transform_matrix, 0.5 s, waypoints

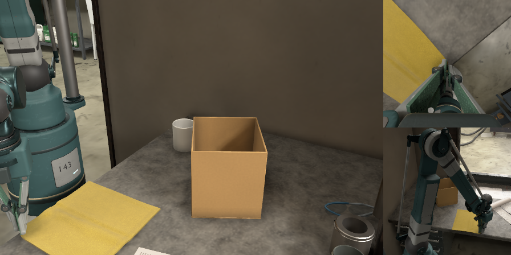R 410 -378 37, 0 0 -100, -69 -73 0, 2. Camera 1116 -763 622, -45 78 -44, 87 50 0
matrix: 0.728 -0.686 -0.003 0.410 -0.686 -0.728 -0.001 -0.378 -0.001 0.003 -1.000 0.037; gripper: 0.002

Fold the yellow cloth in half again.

matrix: 0.911 -0.413 0.001 0.440 -0.413 -0.911 -0.001 -0.326 0.001 0.001 -1.000 0.089
